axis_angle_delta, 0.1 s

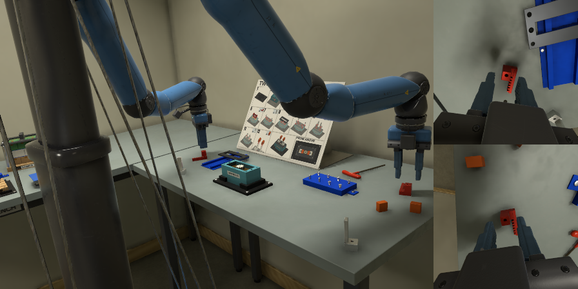R 558 -415 859, 0 0 -100, -20 98 0, 35. L 535 326 859, 0 0 -100, -57 -82 0, 35. Base. Camera -410 -699 1238, 68 68 -27, 68 -72 -10

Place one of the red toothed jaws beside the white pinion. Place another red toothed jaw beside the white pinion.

right position: 0.0 0.0 -1.1; rotation: 0.12 -0.99 0.00 0.4; gripper: 2.8
left position: 0.0 -0.1 -1.1; gripper: 2.8
base: 0.0 0.0 0.0
